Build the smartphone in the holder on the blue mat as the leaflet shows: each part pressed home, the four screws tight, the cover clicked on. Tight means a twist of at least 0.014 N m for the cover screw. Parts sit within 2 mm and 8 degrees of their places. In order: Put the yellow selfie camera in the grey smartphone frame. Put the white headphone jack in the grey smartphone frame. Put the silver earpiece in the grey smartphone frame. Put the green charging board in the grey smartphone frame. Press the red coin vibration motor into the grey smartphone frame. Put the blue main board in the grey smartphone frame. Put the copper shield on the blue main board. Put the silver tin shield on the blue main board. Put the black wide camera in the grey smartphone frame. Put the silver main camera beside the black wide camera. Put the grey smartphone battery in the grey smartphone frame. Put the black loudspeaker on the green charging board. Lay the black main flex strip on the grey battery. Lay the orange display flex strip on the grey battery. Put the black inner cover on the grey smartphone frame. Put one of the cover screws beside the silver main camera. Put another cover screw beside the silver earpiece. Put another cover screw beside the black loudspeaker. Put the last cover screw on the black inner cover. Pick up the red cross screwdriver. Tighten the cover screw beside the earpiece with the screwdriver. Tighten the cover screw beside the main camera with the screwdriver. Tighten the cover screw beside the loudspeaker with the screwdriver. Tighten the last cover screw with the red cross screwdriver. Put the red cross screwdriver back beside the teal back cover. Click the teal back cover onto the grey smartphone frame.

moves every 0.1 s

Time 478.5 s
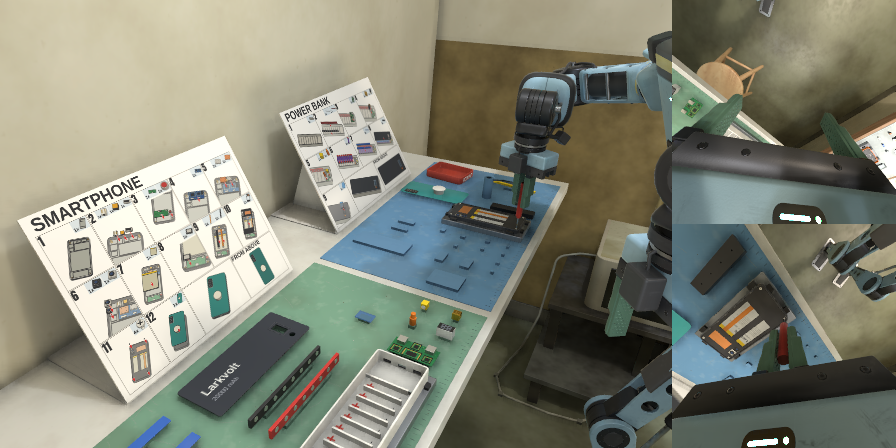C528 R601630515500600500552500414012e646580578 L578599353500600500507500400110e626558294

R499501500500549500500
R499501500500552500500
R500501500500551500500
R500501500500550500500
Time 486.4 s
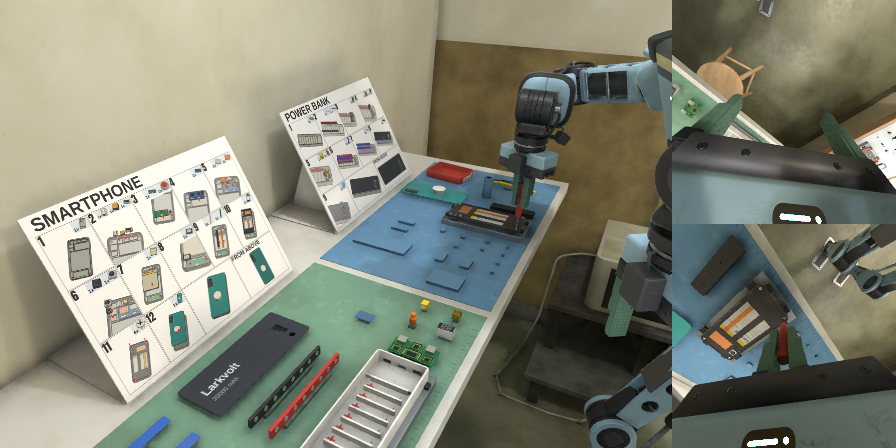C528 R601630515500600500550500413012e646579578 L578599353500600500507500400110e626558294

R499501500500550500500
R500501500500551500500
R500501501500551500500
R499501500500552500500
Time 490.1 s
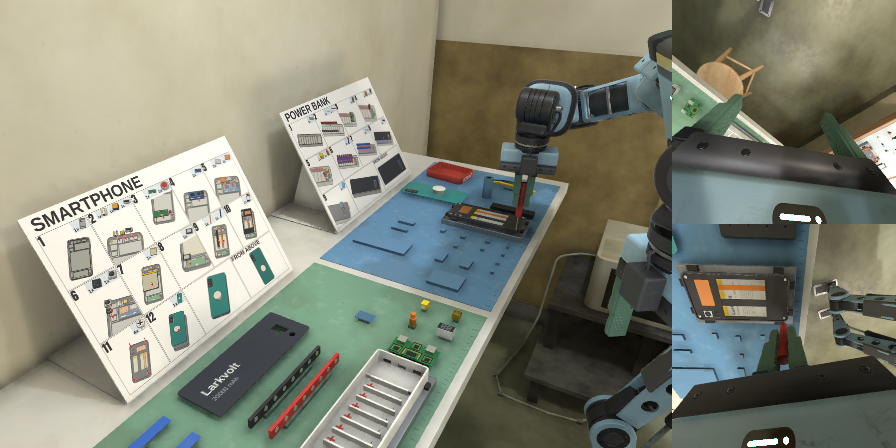C528 R601630515500600500597500476012e648593573 L578599353500600500507500400110e626558294

R500500500500458500500
R500500500500450500500
R500500500500448500500
R500500500500448500500
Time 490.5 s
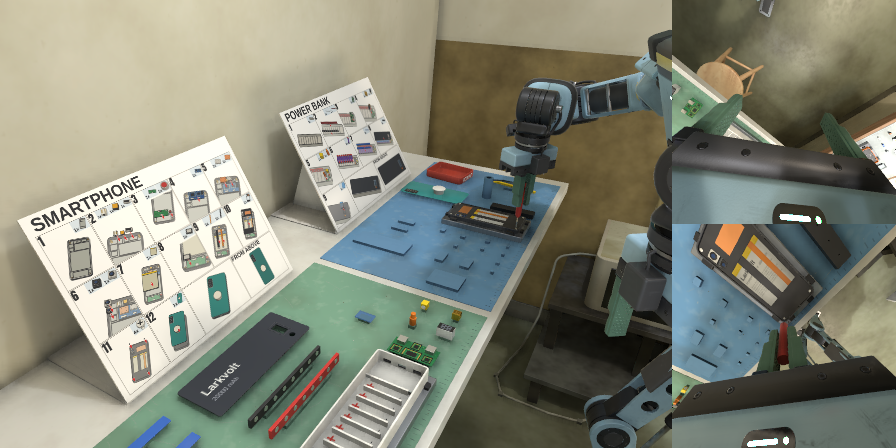C528 R601630515500600500588500548012e648591574 L578599353500600500507500400110e626558294

R501500500500448500500
R501500500500448500500
R500500500500449500500
R500500500500448500500
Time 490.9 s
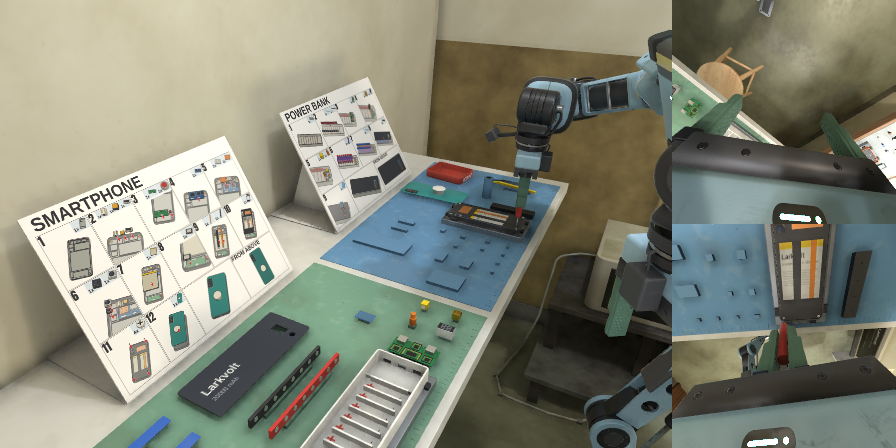C528 R601630515500600500529500596012e648589575 L578599353500600500507500400110e626558294

R500500501500448500500
R500500500500448500500
R500500500500448500500e499492503
R500500500500447500500
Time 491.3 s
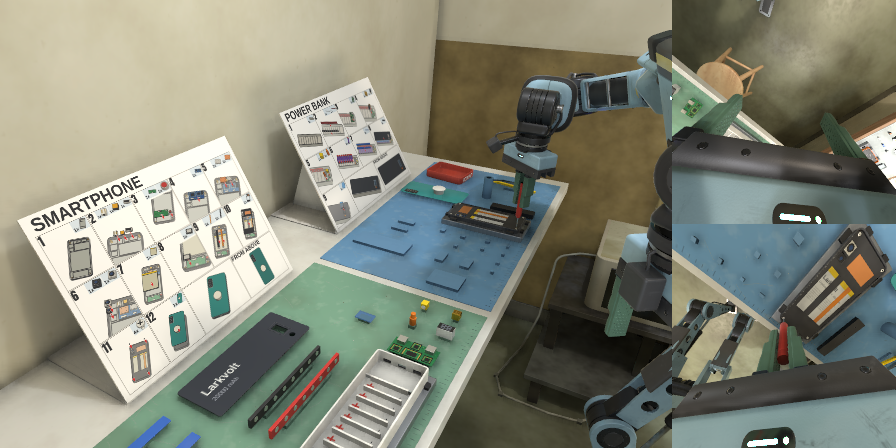C528 R601630516500600500452500588012e647586576 L578599353500600500507500400110e626558294

R499499501500448500500
R499500500500448500500
R500500500500448500500
R500500500500448500500
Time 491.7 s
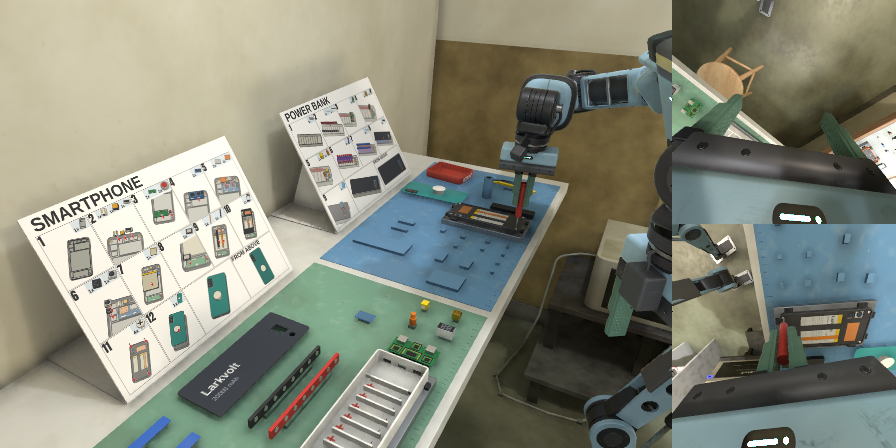C528 R601630516500600500404500528012e647584577 L578599353500600500507500400110e626558294

R500500500500448500500
R500500500500448499500
R500500500500448499500
R499500500500448500500
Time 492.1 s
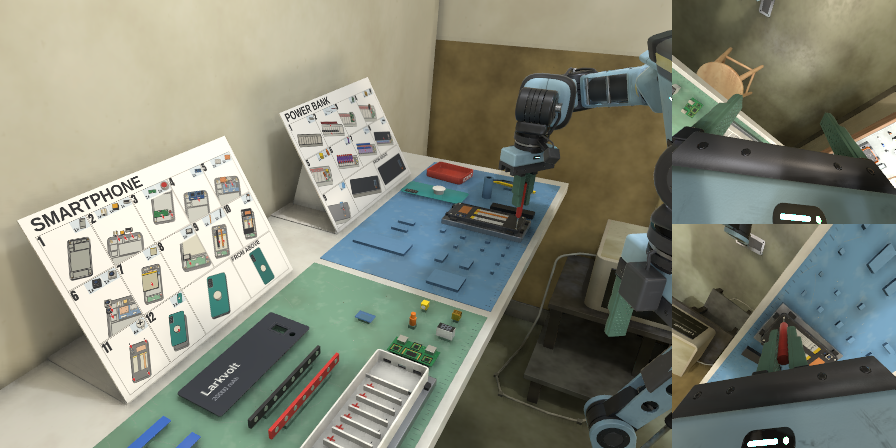C528 R601630516500600500412500452012e647583577 L578599353500600500507500400110e626558294

R499500500500448500500e499493501
R500500500500448500500
R500500500500448500500
R500501500500449500500
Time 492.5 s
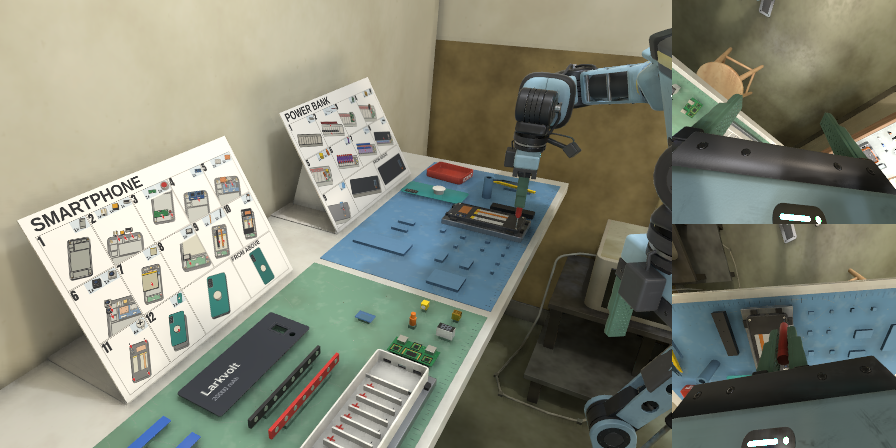C528 R601630516500600500472500404012e646581577 L578599353500600500507500400110e626558294

R500499500500449500500
R500499500500448500500
R500500500500451500500
R500500500500470500500
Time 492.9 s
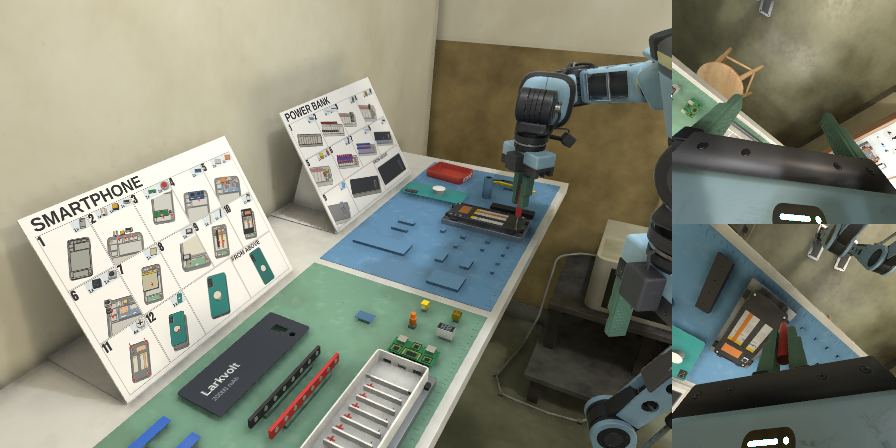C528 R601630515500600500542500409012e646580578 L578599353500600500507500400110e626558294

R500500500500489500500
hold
hold
R500501500500500500500
R500503499
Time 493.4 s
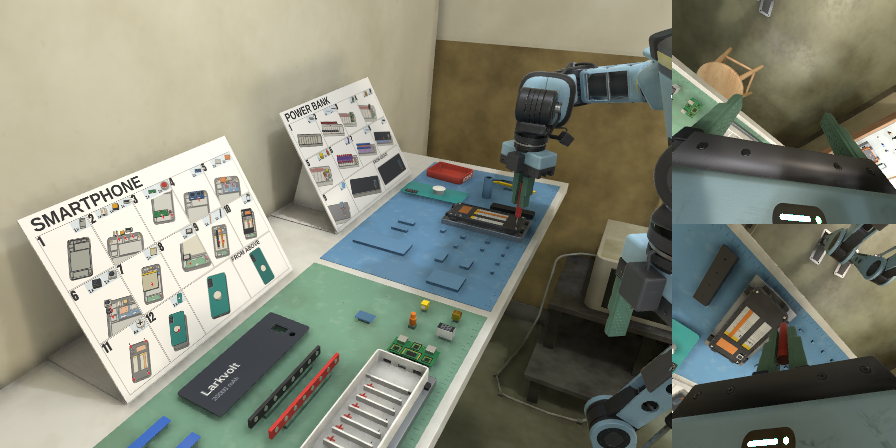C528 R601630515500600500546500411012e646580578 L578599353500600500507500400110e626558294

R500504499
R500503500500503500500
R500503500500521500500
R501503500500540500500
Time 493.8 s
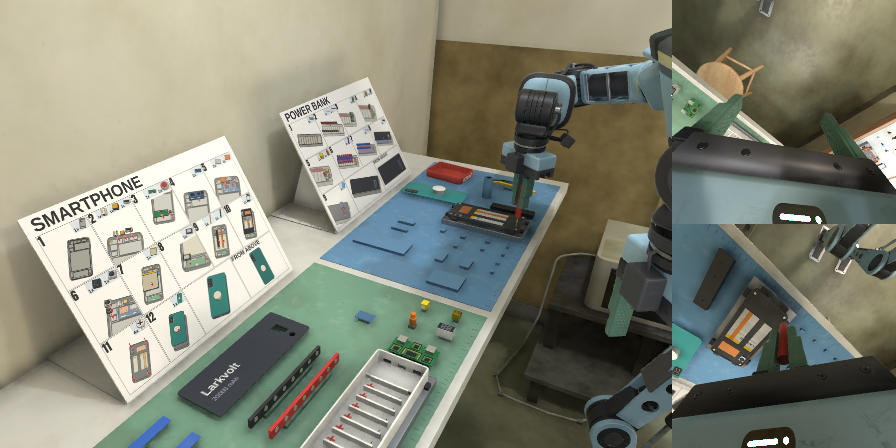C528 R601631515500600500534500406012e646580577 L578599353500600500507500400110e626558294

R501503501500549500500
R500504501499551500500e502501501
R500504500499552500500
R500504500500551500500
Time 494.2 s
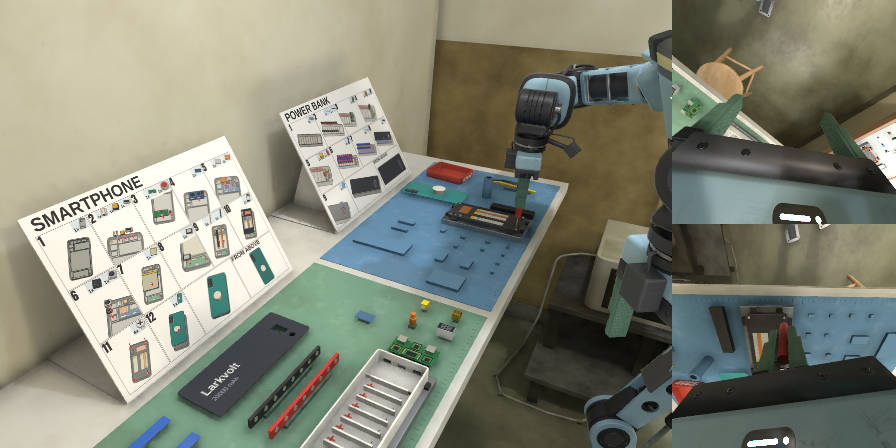C528 R601631516500600500462500408012e647581578 L578600353501600500507500400110e626558294

R500503500500551500500
R500503500499551500500
R500504500499552500500
R500504500500551500500
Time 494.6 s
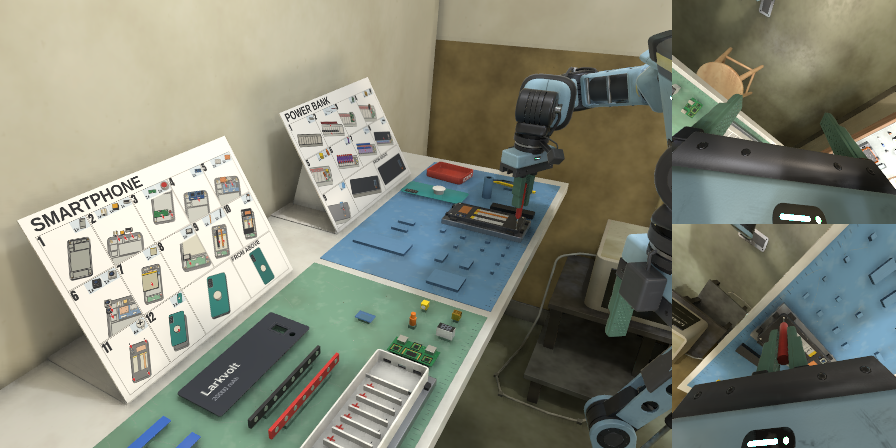C528 R601631516500600500409500459012e647583577 L578599353500600500507500400110e626558294

R500504500500551500500
R500504500500552500500
R500504500500551500500e501502500
R500504500500551500500
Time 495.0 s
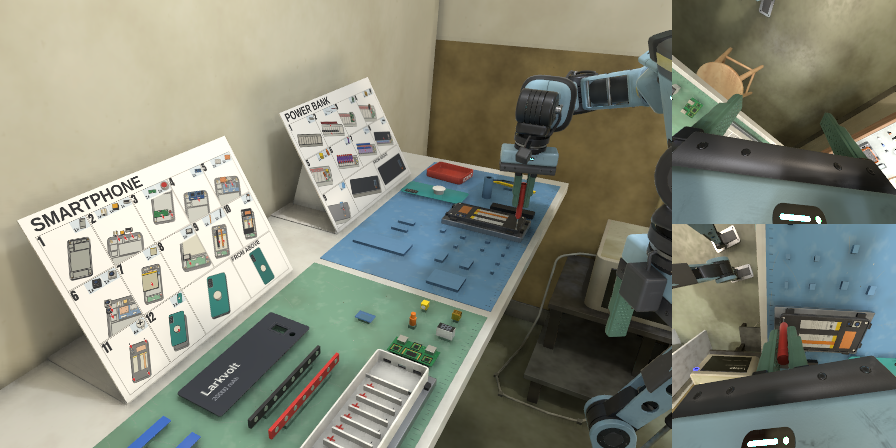C528 R601631516500600500406500534012e647585577 L578599353500600500507500400110e626558294

R500504500500551500500
R500504500500551500500
R500504500500551500500
R500504500500551500500
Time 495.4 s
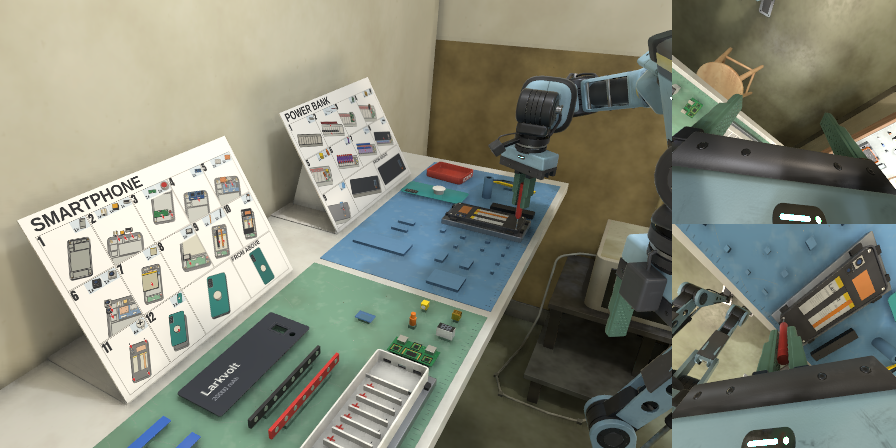C528 R601631515500600500455500589012e648586576 L578599353500600500507500400110e626558294

R500504500500551500500
R500504500500552500500
R500504499500552500500
R500504499500551500500
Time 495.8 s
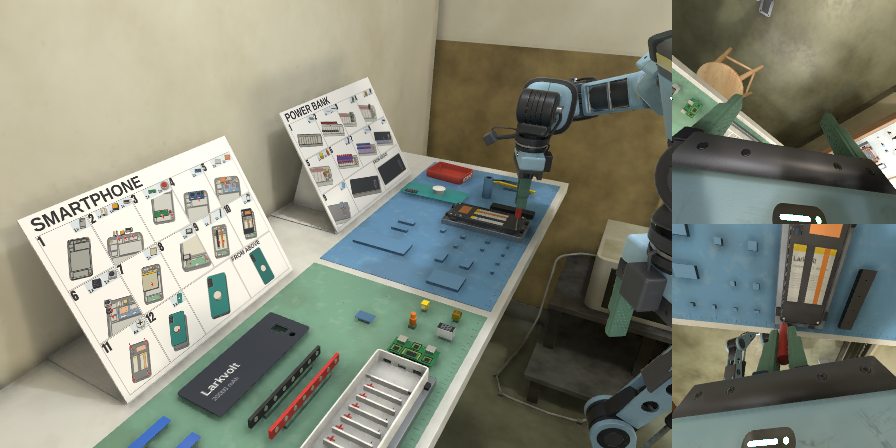C528 R601631515500600500529500596012e648589575 L578599353500600500507500400110e626558294

R500503500500551499500e501504498
R500504500500551499500
R500504500500551500500
R501504500500551500500
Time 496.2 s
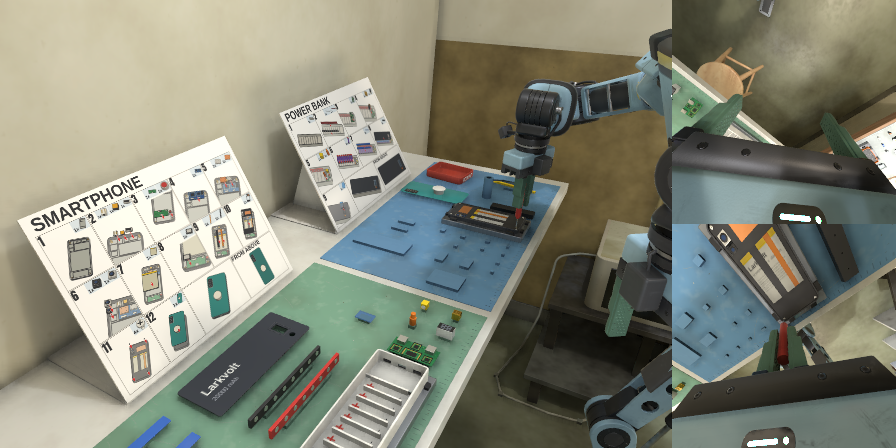C528 R601631515500600500587500549012e648591574 L578599353500600500507500400110e626558294

R500504500500551500500
R500504500500547499500
R500504500500530499500
R500504500500511500500
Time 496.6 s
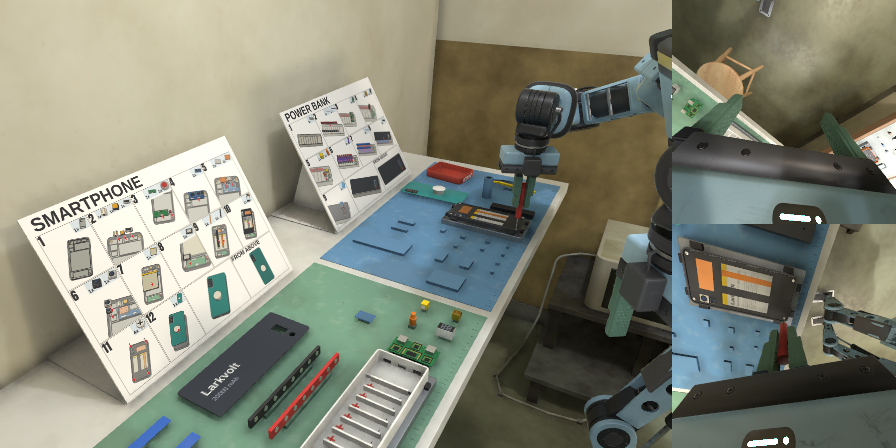C528 R601631515500600500599500489012e648594573 L578599353500600500507500400110e626558294

hold
hold
Re501497503
Re499489506
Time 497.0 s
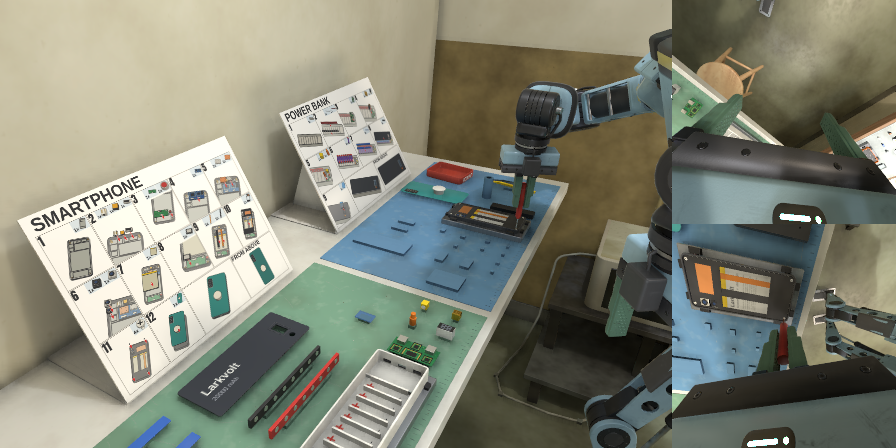C528 R601631515500600500599500487012e648594573 L578599353500600500507500400110e626558294

Re498483507
Re498481507
Re498481507
Re498482506
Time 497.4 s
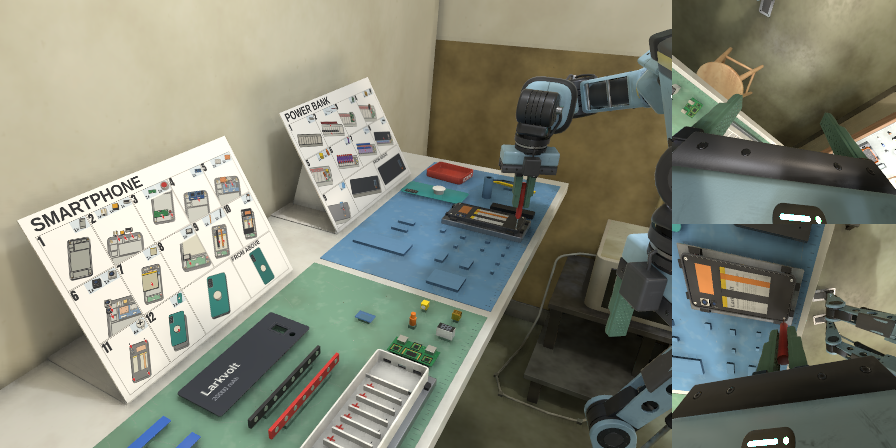C528 R601631515500600500599500487012e647586576 L578599353500600500507500400110e626558294

Re497483505
Re497484505
Re497485504
Re498485503
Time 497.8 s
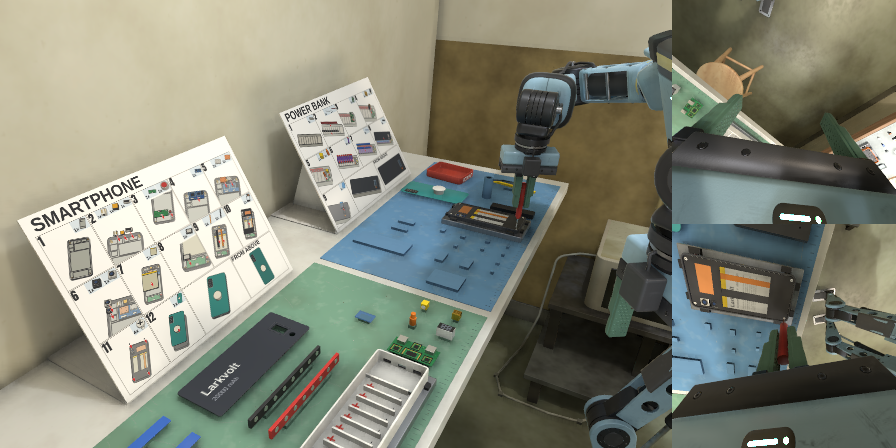C528 R601631515500600500599500487012e645578578 L578599353500600500507500400110e626558294

Re498485503
Re497485503
Re497486502
R500503500e498488501
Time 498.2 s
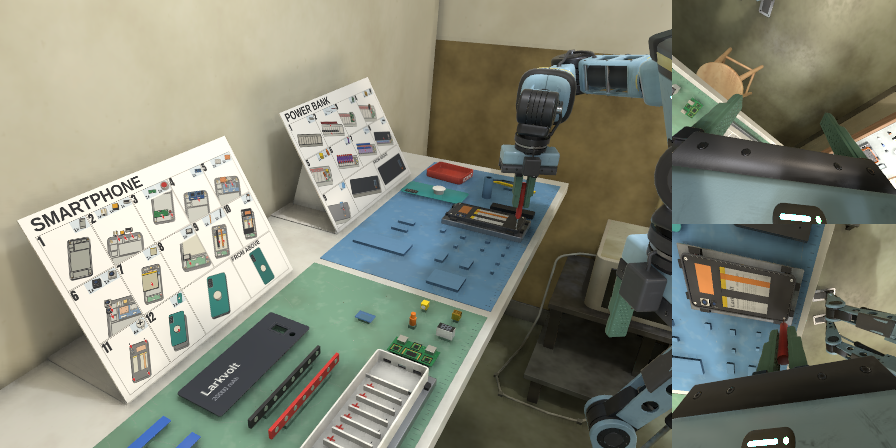C528 R601631515500600500599500487012e644572579 L578599353500600500507500400110e626558294

R501501500
R501499500
R500497500
R500495501500498500500
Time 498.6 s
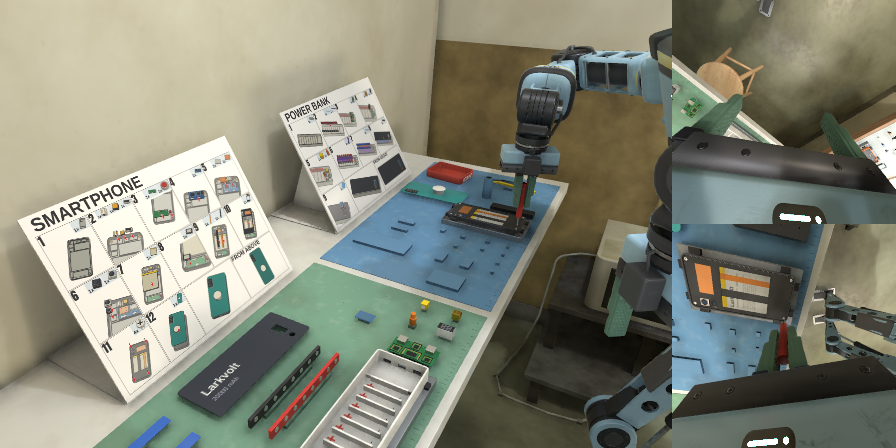C528 R601630515500600500599500487012e644570579 L578599353500600500507500400110e626558294

R500495501500490500500
R501495502500484500500
R503497505500481499500
R505499508500481500500
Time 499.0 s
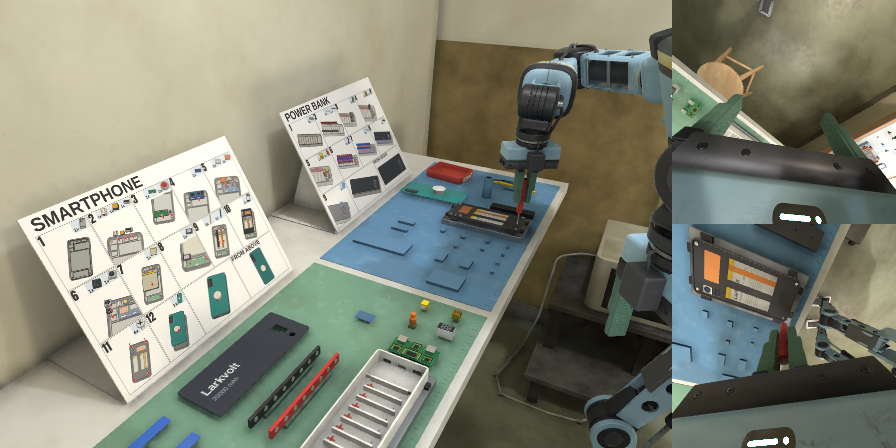C528 R602628516500600500600500507012e645569580 L578599353500600500507500400110e626558294

R507500511500481500500
R508500513500481500500
R509500514500481500500
R509501515500481500500
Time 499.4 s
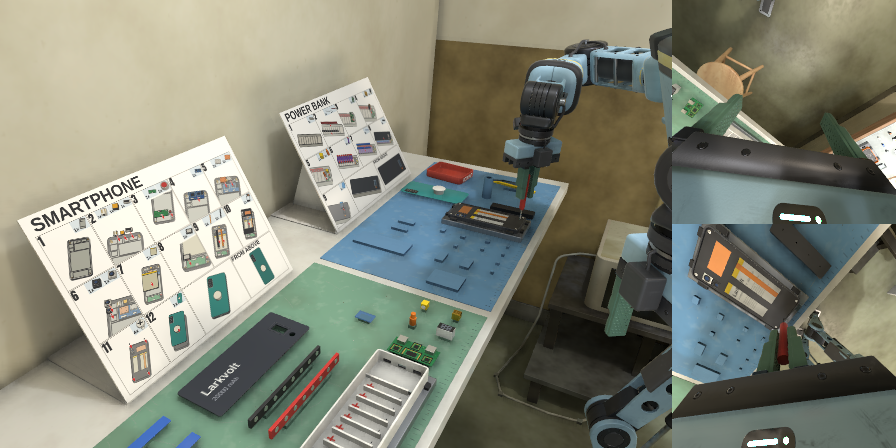C528 R605628522500600500593500536012e653567582 L578599353500600500507500400110e626558294

R509501515500481500500
R508500513500481500500
R507501511500481500500
R505502508500481500500
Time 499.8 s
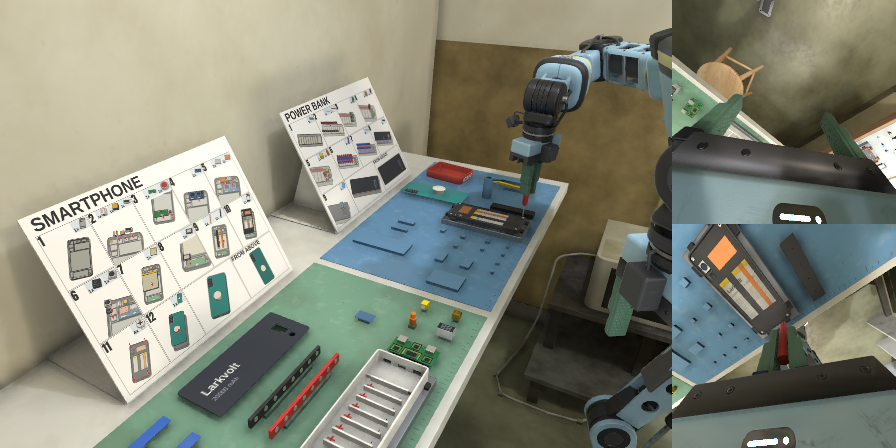C528 R609628527500600500579500561012e662564583 L578599353500600500507500400110e626558294

R503503505500481500500
R501503502500477500500
R500502500500465500500
R500500500500455500500
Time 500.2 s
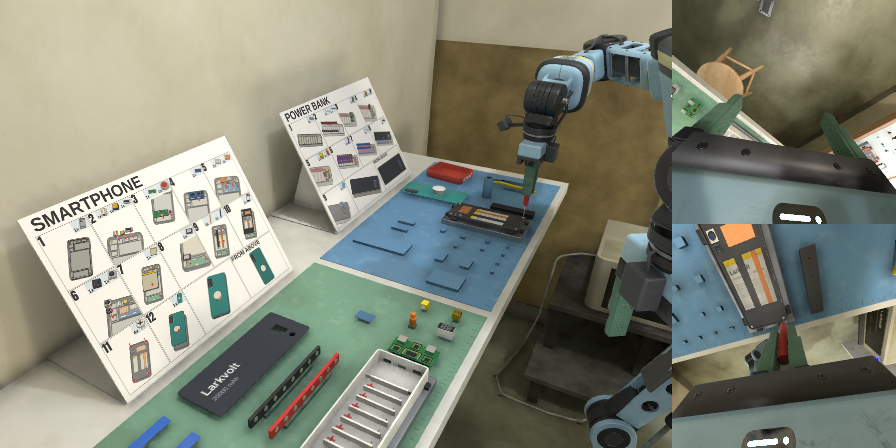C528 R610629529500600500550500587012e664564583 L578599353500600500507500400110e626558294

R500500500500451500500
R500500500500450500500
R499500500500449500500
R500500500500449500500e498497500
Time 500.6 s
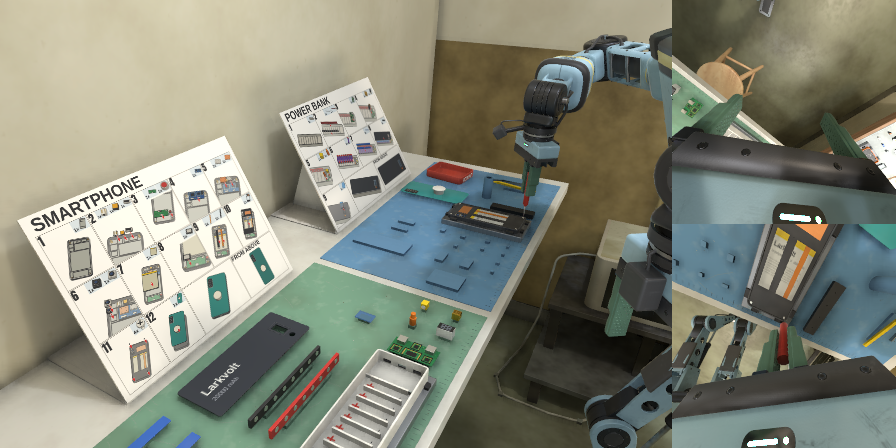C528 R609629529500600500477500597012e664564583 L578599353500600500507500400110e626558294

R500501500500449500500
R500500500500450500500
R500500500500449500500
R499500500500449500500
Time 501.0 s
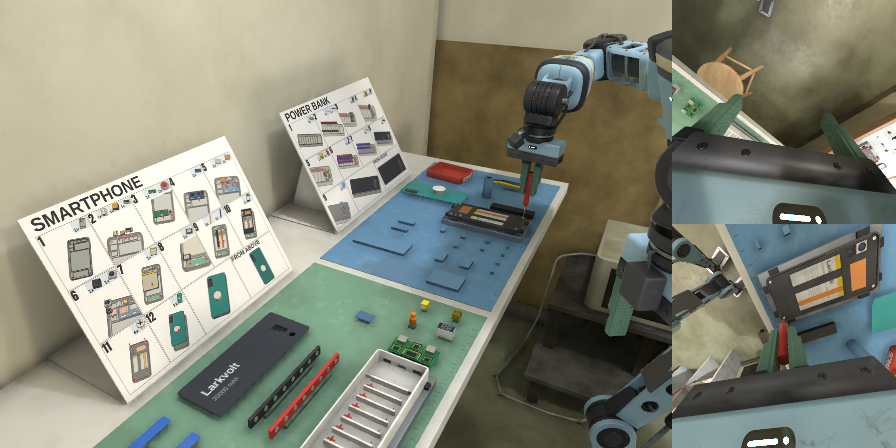C528 R609630529500600500416500554012e663564583 L578599353500600500507500400110e626558294

R499500500500449500500
R500500500500449500500
R500500500500449500500
R500500500500450500500
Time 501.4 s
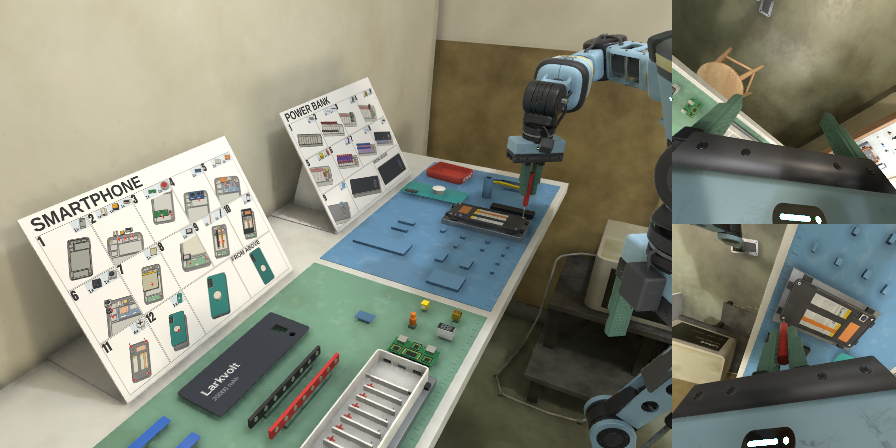C528 R609629529500600500402500481012e664564583 L578599353500600500507500400110e626558294

R500500500500449500500e499497500
R500500500500449500500
R500500500500449500500
R500501500500449499500
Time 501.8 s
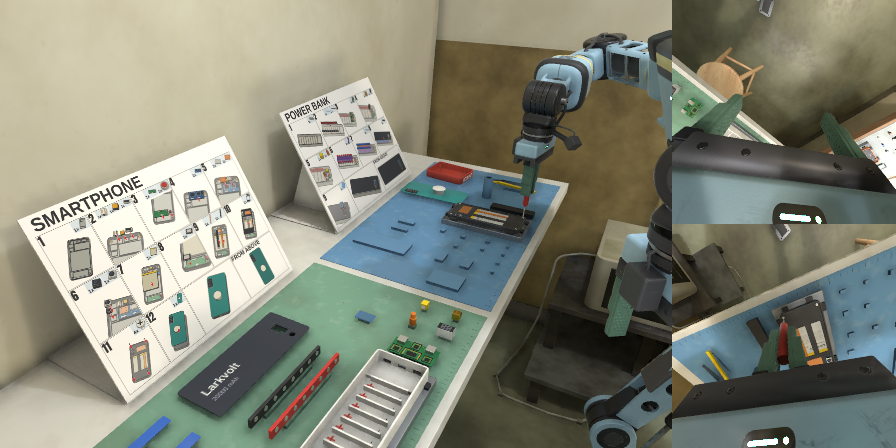C528 R609630529500600500444499417012e663563583 L578599353500600500507500400110e626558294

R500500500500450500500
R500500499500449500500
R500499499500449500500
R500499500500454500500
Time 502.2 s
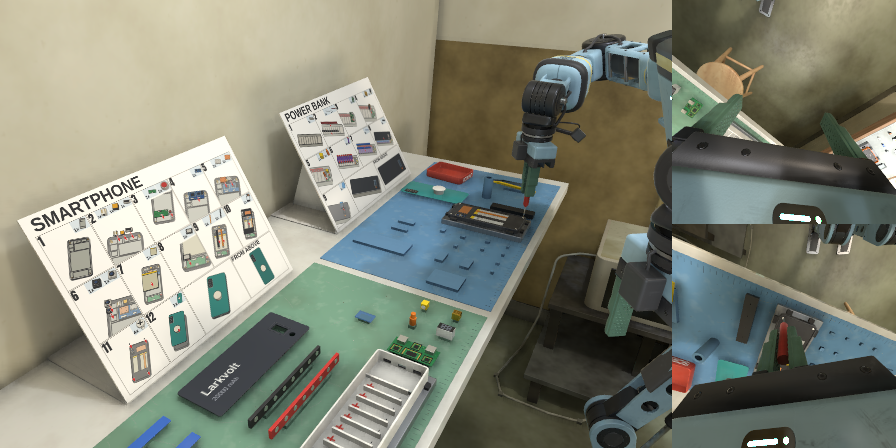C528 R609629528500600500516500401012e663564583 L578599353500600500507500400110e626558294

R500500500500471500500
R500500500500486500500
R500500500500491500500
R500500500500492500500
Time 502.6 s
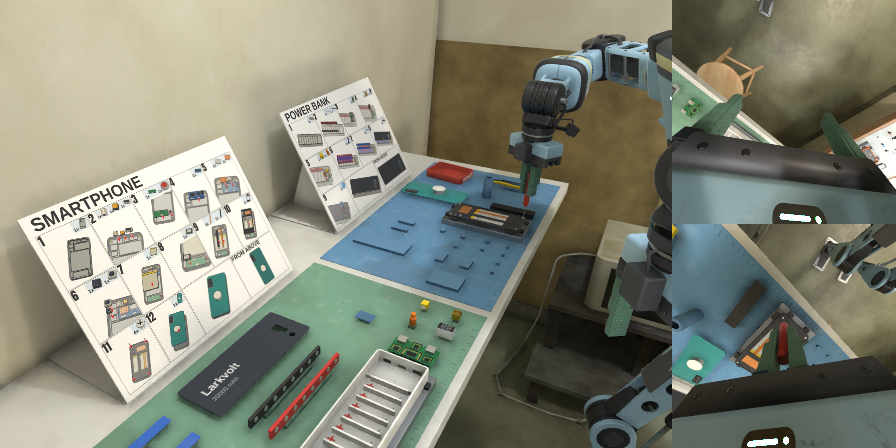C528 R609629528500600500546499411012e663564583 L578599353500600500507500400110e626558294

R500500500500493500500
R500500500500493500500
R500500500500493500500
R500500500500492501500
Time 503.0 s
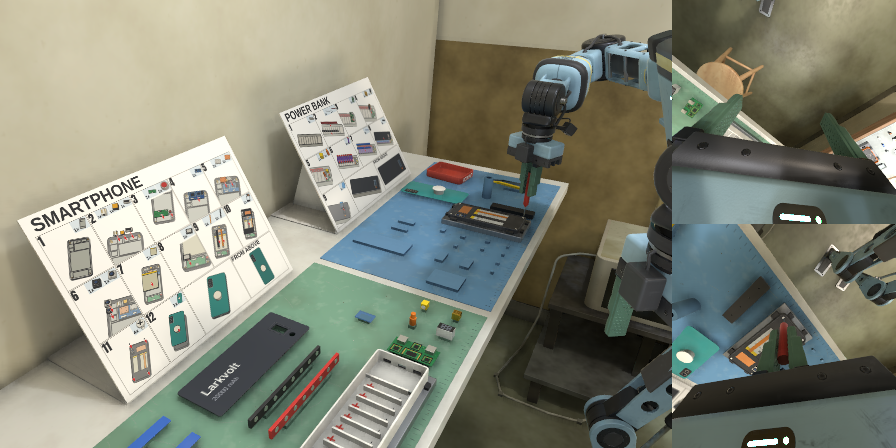C528 R609629528501600500555499417012e663564583 L578599353500600500507500400110e626558294

R500500500500492501500e500496500
R500500500500493500500
R500499500500493500500
R500500500500492500500e497493500
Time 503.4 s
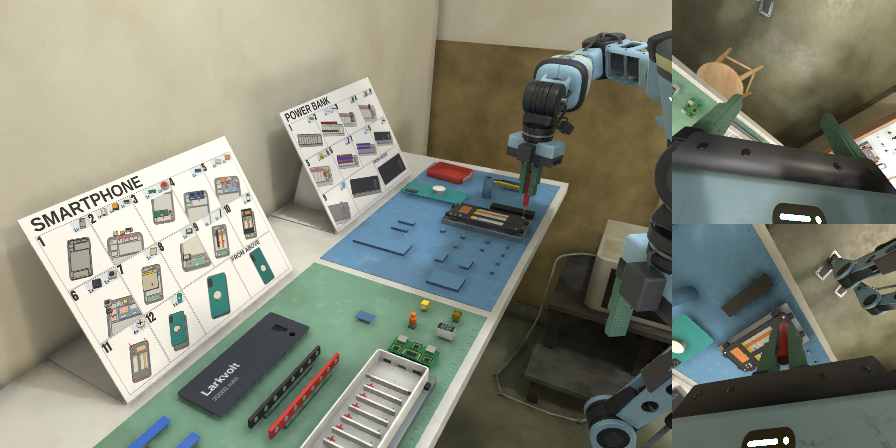C528 R609629528500600500564500424012e663563583 L578599353500600500507500400110e626558294

R500500500500493500500e496487500
R500499501500495500500
hold
R501501500
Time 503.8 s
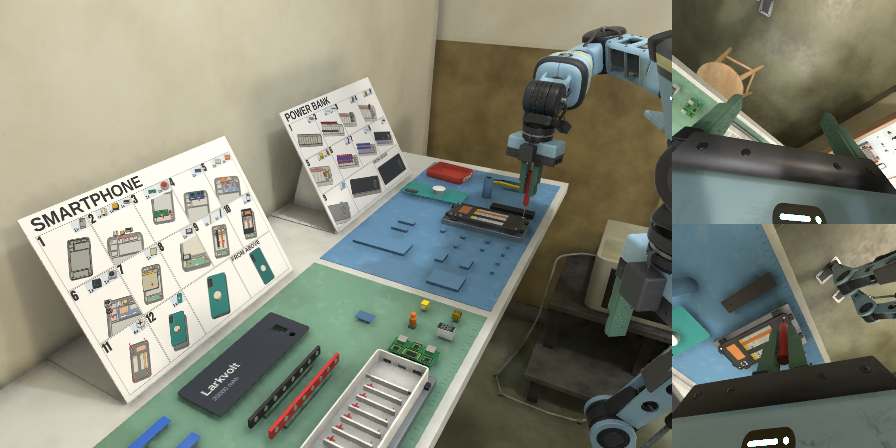C528 R609629529500600500570500429012e662560583 L578599353500600500507500400110e626558294

hold
hold
R500501500
R499502500e497496500
R499503500
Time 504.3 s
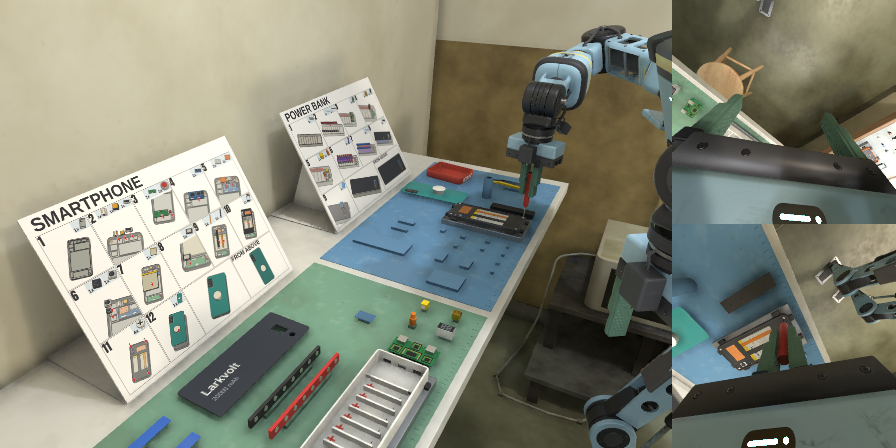C528 R609630529500600500570500428012e661559583 L578599353500600500507500400110e626558294

R499502500500501500500
R500501500500516500500
R500501500500536500500
R500501500500546500500
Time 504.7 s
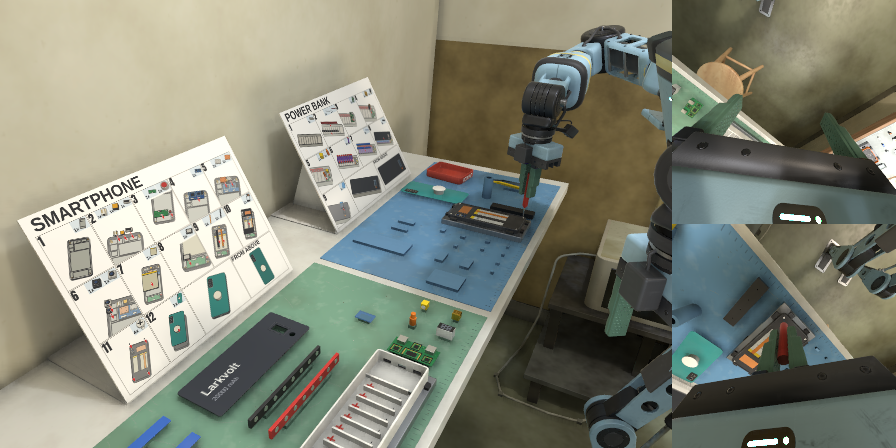C528 R609630529500600500541500409012e661559583 L578599353500600500507500400110e626559294

R500501501500548500500
R500501500500548500500e500498500
R500501500500548500500
R500501500500549500500
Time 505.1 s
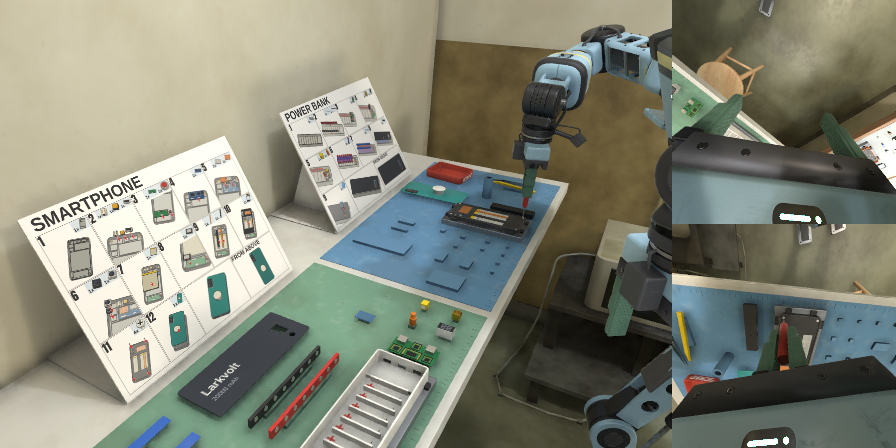C528 R609630529500600500470500405012e661559583 L578599353500600500507500400110e626558294

R500501500499548500500
R500501500499548500500
R500501500500548500500
R501501500500549500500
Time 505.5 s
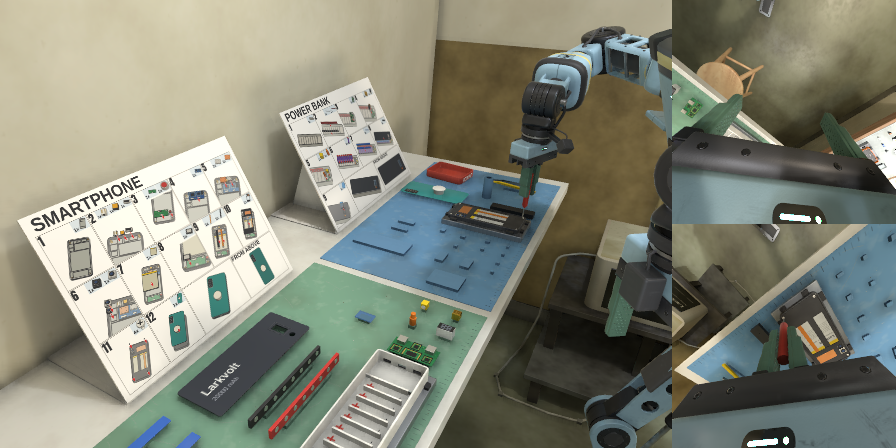C528 R609630529500600501414500449012e662560583 L578599353500600500507500400110e626558294

R501501500500548500500e500498500
R500501500499549500500
R500501499499549500500
R501501500500548500500
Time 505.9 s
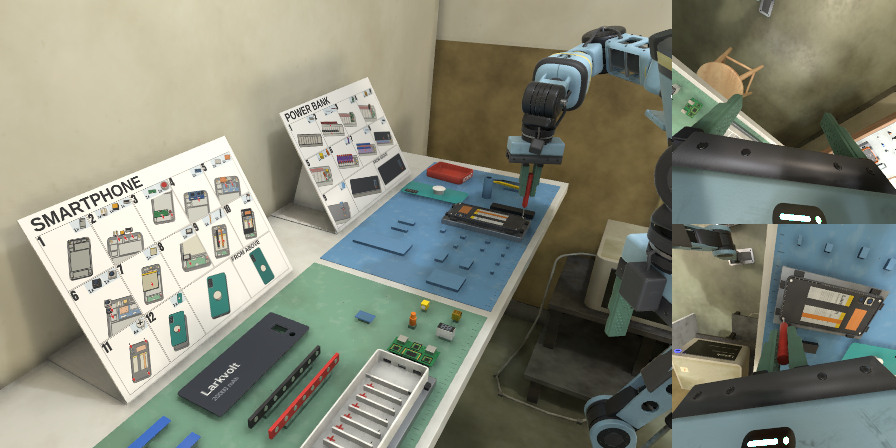C528 R609630529500600500402500520012e662560583 L578599353500600500507500400110e626558294

R501501500500548500500
R501501499500548500500
R501501499500548500500
R501501499499548500500e499498500
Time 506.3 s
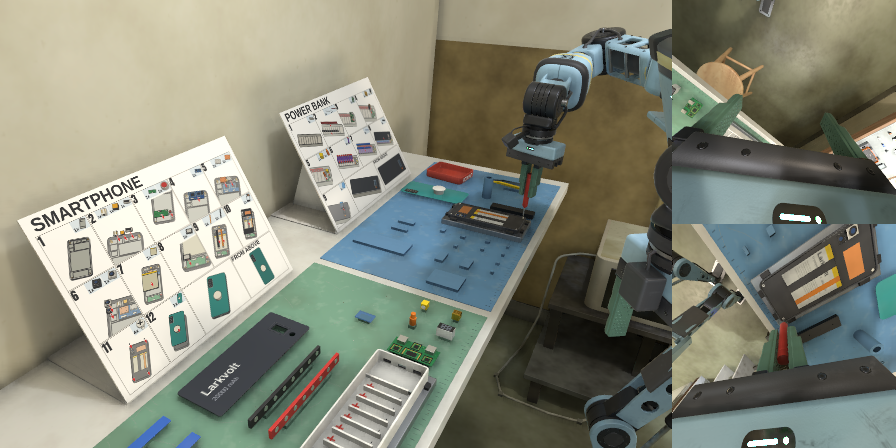C528 R609630529500600501440500580012e662560583 L578599353500600500507500400110e626558294

R501501500499549500500
R500501500500548500500
R500501499500549500500
R500501499500548500500
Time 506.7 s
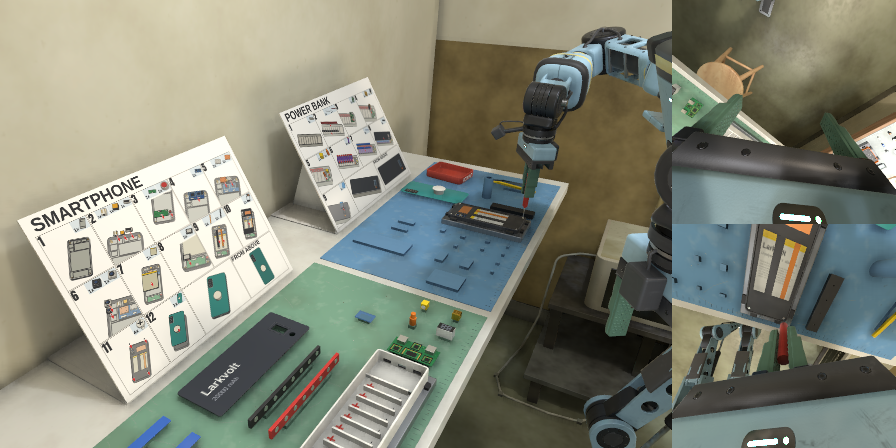C528 R609630529500600500509500600012e662560583 L578599353500600500507500400110e626559294

R500501499500548500500
R500501499499549500500
R500501500499548500500e501498500
R500501500500548500500
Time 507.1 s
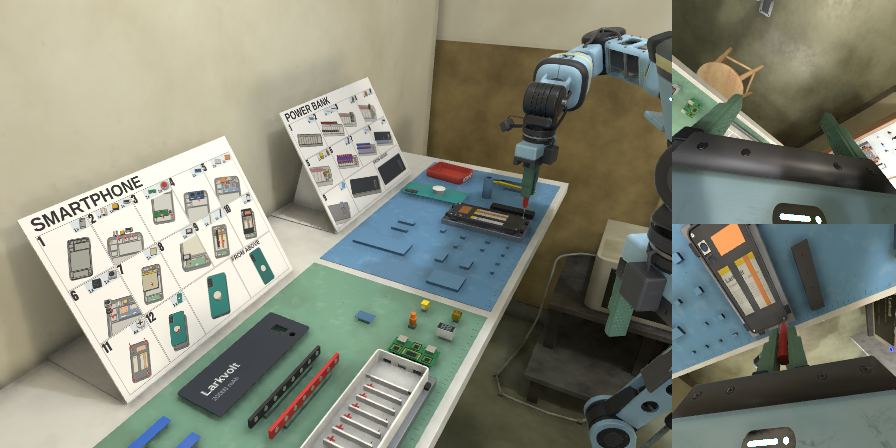C528 R609630529500600500573500568012e662560583 L578599353500600500507500400110e626558294

R500501499500548500500
R500501499500548500500
R500501499500548500500
R500501499500549500500
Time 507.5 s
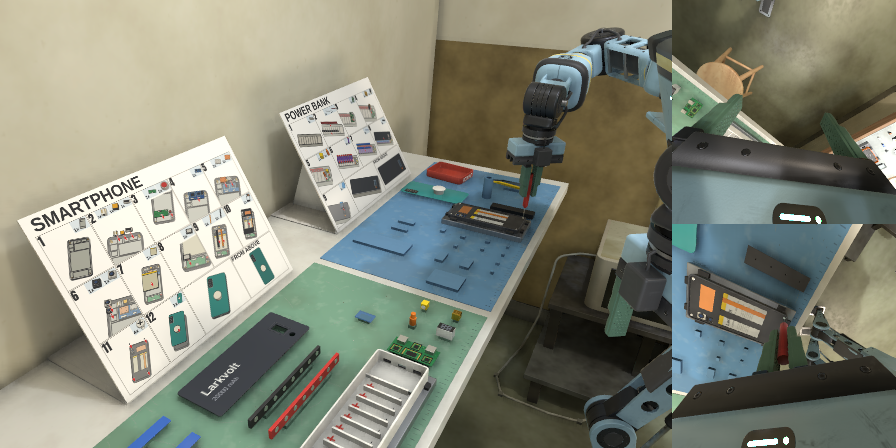C528 R609630528500600500600500502012e661560583 L578599353500600500507500400110e626558294

R500501499499548500500
R500501499499532500500
R500501500500513500500
hold
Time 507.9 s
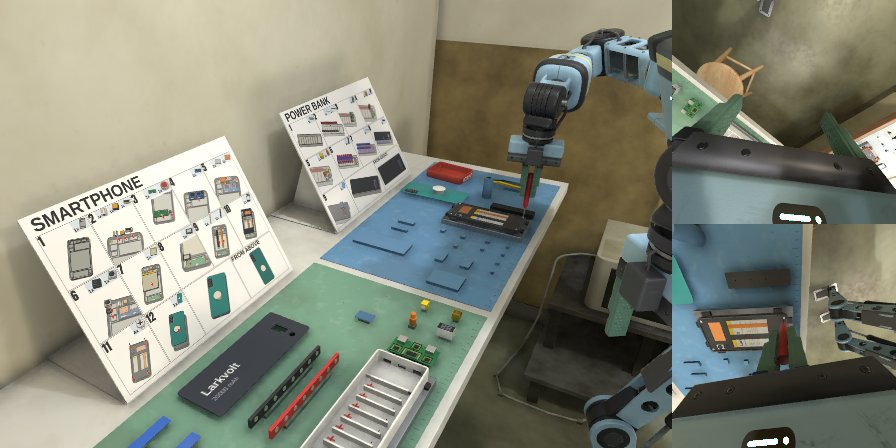C528 R609630528500600500593500464012e661561583 L578599353500600500507500400110e626558294

hold
R500500500
R500499500
R500498500
R500498500500496500500e500496500
R500499500500478500500
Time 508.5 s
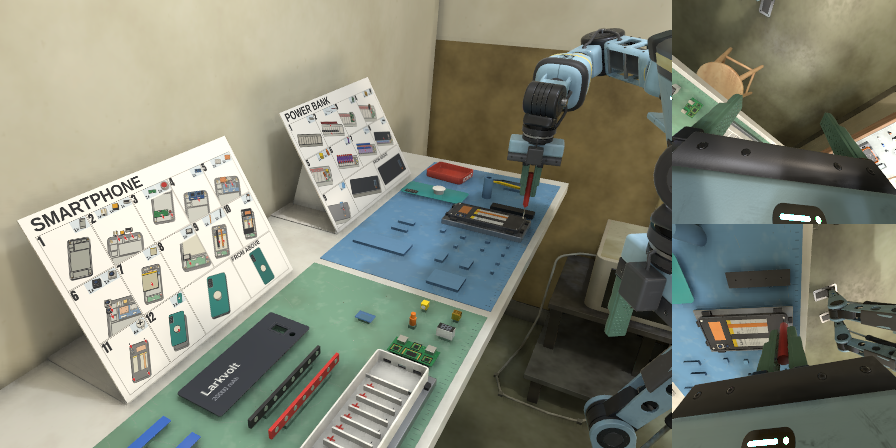C528 R609630528500600500594500466012e662560583 L578599353500600500507500400110e626558294

R500500500500459500500
R500500500500451499500
R500499501500450500500
R500500501500449500500
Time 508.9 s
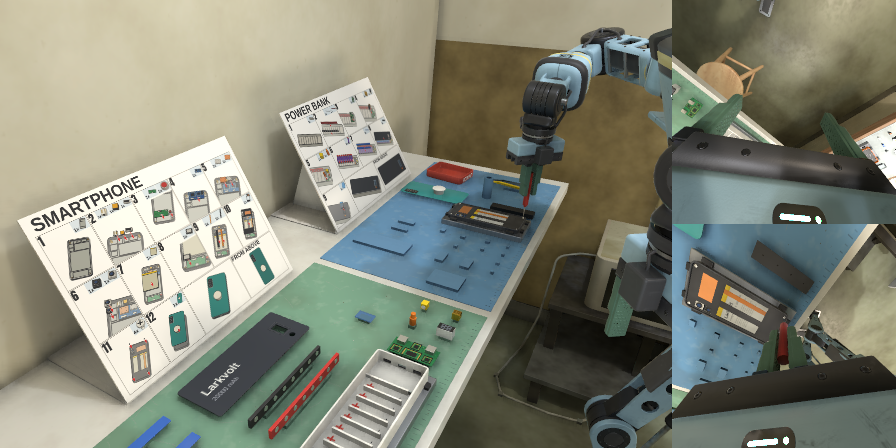C528 R609630528500600500595500532012e662560583 L578599353500600500507500400110e626558294

R501500500500449500500
R500500500500450500500e500497501
R500500500500449500500
R500499500500450500500
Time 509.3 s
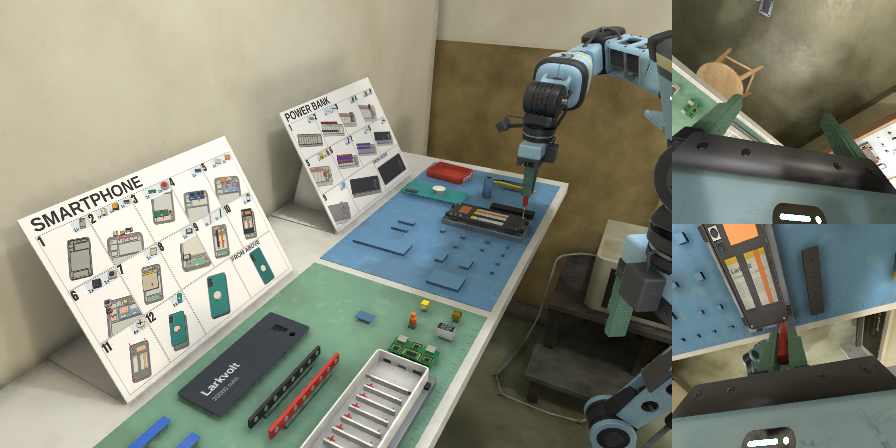C528 R609630528500600500546500589012e662560583 L578599353501600500507500400110e626558294

R500499500500449500500
R500501500500449500500
R500501501500450500500
R500500501499450500500e501497500
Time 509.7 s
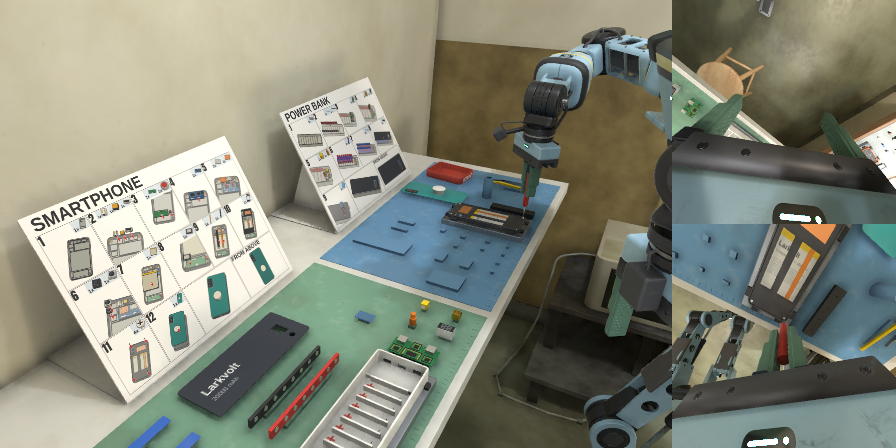C528 R609630529500600500471500596012e662560583 L578599353500600500507500400110e626558294

R500500500500449500500
R499499500500449500500
R499500500500449500500
R499500501500449500500
